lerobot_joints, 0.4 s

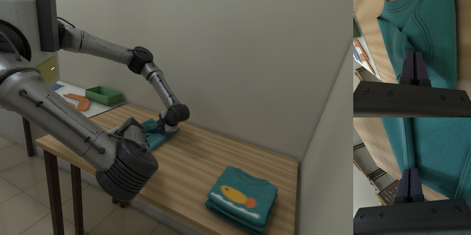R joints 59 25 -100 110 96 -55 23, 263 30 29, -55 43 -71, 56 -44 -70, 2. L joints 77 21 -114 78 78 -105 83, 504 219 38, -26 66 -71, 25 -66 -71, 3. Torso joints 356. Base. Camera 332 -770 533, 22 89 -40, 98 -18 12
{"right_j1.pos": 59.3, "right_j2.pos": 24.6, "right_j3.pos": -100.4, "right_j4.pos": 110.2, "right_j5.pos": 96.4, "right_j6.pos": -55.2, "right_j7.pos": 22.9, "right_grip.pos": 2, "left_j1.pos": 77.4, "left_j2.pos": 20.6, "left_j3.pos": -113.5, "left_j4.pos": 78.3, "left_j5.pos": 78.2, "left_j6.pos": -105.2, "left_j7.pos": 83.3, "left_grip.pos": 3, "t1.pos": 356.3, "forward.pos": 0.0, "left.pos": 0.0, "turn_left.pos": 0.0}

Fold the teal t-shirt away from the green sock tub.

{"right_j1.pos": 59.2, "right_j2.pos": 25.4, "right_j3.pos": -99.8, "right_j4.pos": 109.3, "right_j5.pos": 98.1, "right_j6.pos": -55.9, "right_j7.pos": 20.7, "right_grip.pos": 0, "left_j1.pos": 78.0, "left_j2.pos": 19.0, "left_j3.pos": -115.1, "left_j4.pos": 76.4, "left_j5.pos": 79.2, "left_j6.pos": -105.3, "left_j7.pos": 82.3, "left_grip.pos": 4, "t1.pos": 356.3, "forward.pos": 0.0, "left.pos": 0.0, "turn_left.pos": 0.0}
